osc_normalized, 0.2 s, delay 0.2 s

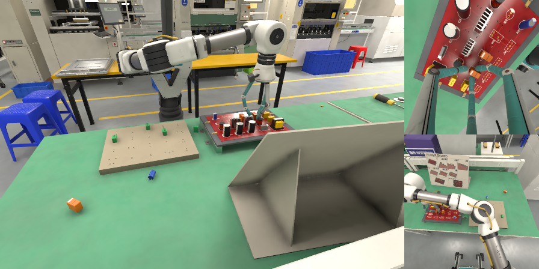R 595 250 38, -6 0 -100, -100 3 6, 23, tips 0 -17 200, 16 9 199, -16 9 199. Base. Camera 1229 -176 398, -81 26 -53, 30 95 0

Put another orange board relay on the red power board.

[0.006, -0.036, 0.184, -0.001, -0.009, -0.056, 0.73, 0.000, 0.006, 0.000, 0.000, 0.000, 0.000, 0.000, 0.000, 0.000, 0.000, 0.000, 0.000]
